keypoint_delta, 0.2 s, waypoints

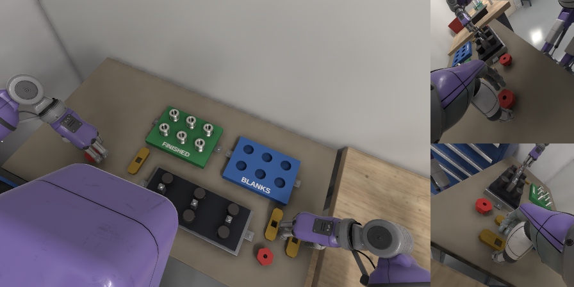R 257 684 106, 0 100 0, -91 0 40, 45, tips 15 17 125, 24 76 125, 6 76 125, -10 40 66. L -311 674 332, 0 100 0, -90 0 43, 54, tips 15 -13 124, 24 -81 125, 6 -81 126, -10 -40 66. Camera 709, 6 87 48, 100 -7 0

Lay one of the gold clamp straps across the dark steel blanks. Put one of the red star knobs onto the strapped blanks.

R499513500481501508521501492t500512500i500488500m500489500r500500500 L500510499520500490479500510t500488500i500513500m500513500r500500499
